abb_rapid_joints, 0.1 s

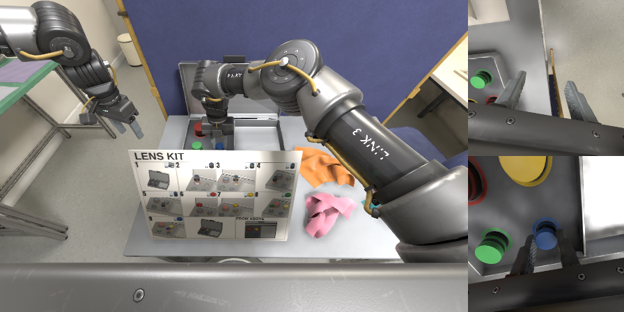R joints 96 -20 -128 50 -62 34 -14, 564 58 64, -9 0 -100, -1 -100 0, 31. L joints 115 42 -119 103 -74 15 129, 522 337 181, 0 0 -100, 34 94 0, 60. Torso joints 717. Base. Head 0 54. Camera 123 1 603, 58 0 -81, 0 -100 0
T_ROB_R: MoveAbsJ [96.5,-19.8,-127.5,50.4,-62.5,34.2,-14.3], vmax, fine, tool0;
T_ROB_R: g_MoveTo 31.0;
T_ROB_L: MoveAbsJ [115.2,42.0,-119.1,103.2,-74.3,15.3,128.6], vmax, fine, tool0;
T_ROB_L: g_MoveTo 59.8;
Set_torso [716.7];
Set_base [0.0,0.0,0.0];
Set_head [0.1,54.3];

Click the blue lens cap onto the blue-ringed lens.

T_ROB_R: MoveAbsJ [95.8,-20.1,-128.1,49.6,-62.1,34.3,-14.5], vmax, fine, tool0;
T_ROB_R: g_MoveTo 0.6;
T_ROB_L: MoveAbsJ [115.2,42.0,-119.1,103.1,-74.3,15.3,128.5], vmax, fine, tool0;
